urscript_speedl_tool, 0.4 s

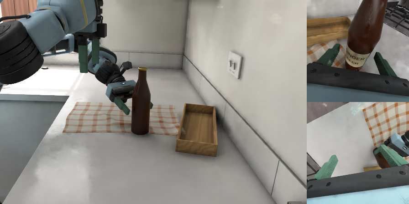R -170 184 823, 0 100 0, 7 0 100, 110. L -31 348 927, 61 37 -70, -75 0 -66, 88. Base. Camera 433, 2 33 94, 100 -6 0

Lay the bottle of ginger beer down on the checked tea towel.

speedl(in_tool([0.000, 0.000, 0.000, 0.00, 0.00, 0.00]), a=5) # right
rq_move(0) # right
speedl(in_tool([0.004, 0.001, 0.023, 0.00, 0.00, 0.00]), a=5) # left
rq_move(50) # left
set_base([0.000, 0.000, 0.000])
